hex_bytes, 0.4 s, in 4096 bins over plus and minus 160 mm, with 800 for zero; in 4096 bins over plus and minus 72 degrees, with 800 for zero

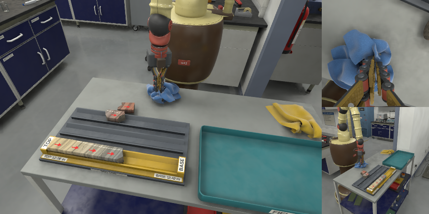R 2 524 710, -1 100 0, -97 -1 -23, 2. Base. Camera 583, 2 67 74, 100 -3 0

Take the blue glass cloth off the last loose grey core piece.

8A07B88017FC801650FFF800800800
